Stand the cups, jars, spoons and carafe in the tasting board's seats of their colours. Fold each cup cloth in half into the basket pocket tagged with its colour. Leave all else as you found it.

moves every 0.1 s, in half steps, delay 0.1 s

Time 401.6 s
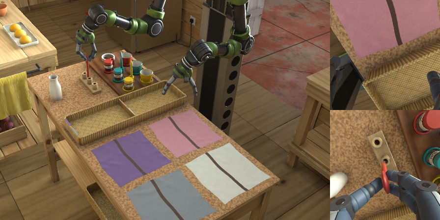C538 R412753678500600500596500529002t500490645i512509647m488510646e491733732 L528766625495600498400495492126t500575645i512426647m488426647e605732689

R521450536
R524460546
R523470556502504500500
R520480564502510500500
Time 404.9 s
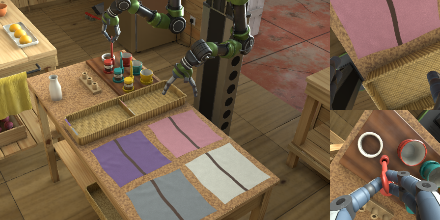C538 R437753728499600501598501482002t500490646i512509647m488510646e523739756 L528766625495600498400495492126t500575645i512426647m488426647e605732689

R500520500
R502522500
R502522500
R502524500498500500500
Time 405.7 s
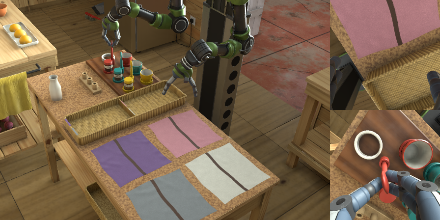C538 R437760728499600500598500482002t500490646i512509647m488509646e527739757 L528766625495600498400495492126t500575645i512426647m488426647e605732689

R500522500
R500518500
R500512500
hold
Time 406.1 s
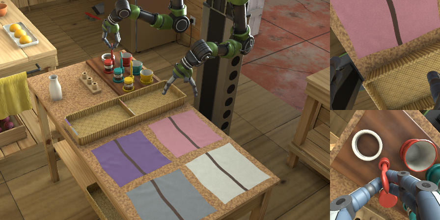C538 R437764728500600500598500482002t500490646i512509647m488509646e528738758 L528766625495600498400495492126t500575645i512426647m488426647e605732689

hold
hold
Rt500504498i500496498m500498499
Rt500501500i500500501m500500501
Rt500498500i500502500m500502500
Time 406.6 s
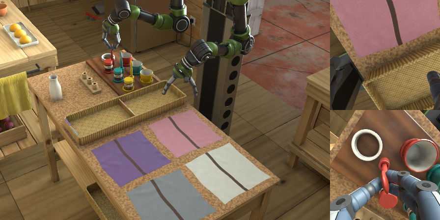C538 R437764728499600500598501482003t500490646i512509647m488510646e528738758 L528766625495600498400495492126t500575645i512426647m488426647e605732689

Rt500497500i500503500m500503500
Rt500496500i500503499m500504499
Rt500492500i500508500m500508500
Rt500485500i500515500m500515500
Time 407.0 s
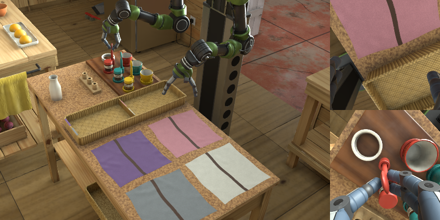C538 R437764728499600500598501482009t500486646i512512647m488513646e528738758 L528766625495600498400495492126t500575645i512426647m488426647e605732689

Rt500483500i500517500m500516500
hold
hold
Rm500503500
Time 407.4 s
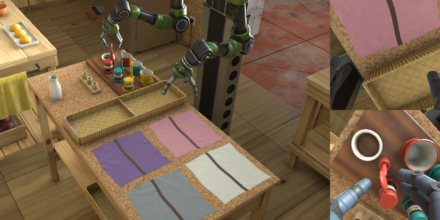C538 R437764728499600500598501482042t500469646i512529647m488529646e528738758 L528766625495600498400495492126t500575645i512426647m488426647e605732689

hold
hold
hold
R502490500
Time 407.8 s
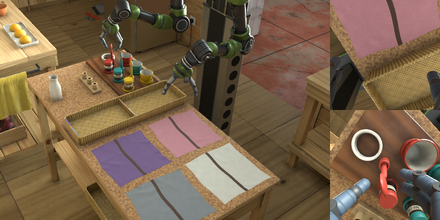C538 R437764728499600500598501482045t500468646i512530647m488530646e528738758 L528766625495600498400495492126t500575645i512426647m488426647e605732689

R500478500
R500464500
R500456500
R502454500
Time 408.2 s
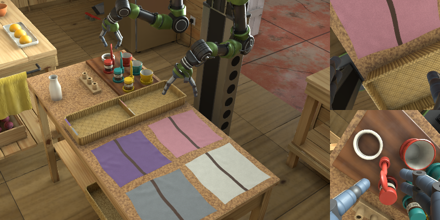C538 R437761728499600500598501482045t500468646i512530647m488530646e527739758 L528766625495600498400495492126t500575645i512426647m488426647e605732689

R498456498i500501500m500501500
R491458489500498500500
R480462476500496500500t500497500i500503500m500503500
R466466457500494500500
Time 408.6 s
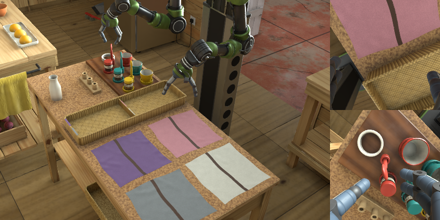C538 R436754727499600500598501483046t500468646i512531647m488531646e524739756 L528766625495600498400495492126t500575645i512426647m488426647e605732689

R449468437502490500500t500496500i500504500m500504500
R435470418500488500500t500497500i500504500m500504500
R426474405500486500500t500497500i500504500m500504500
R424478403500488500500t500497500i500504500m500504500
